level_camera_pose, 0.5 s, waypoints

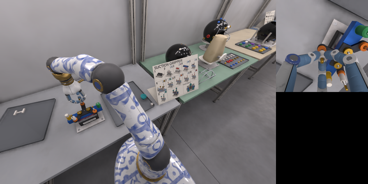R -368 509 407, 0 100 0, 42 0 -91, 10, tips 0 -12 145, 11 7 145, -12 7 145. Base. Head -30 47. Camera 657, 0 73 68, 100 0 0
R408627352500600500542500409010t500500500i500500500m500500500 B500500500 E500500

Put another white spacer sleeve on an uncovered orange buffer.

R408627352500600500542500409016t500495501i504502500m496502500
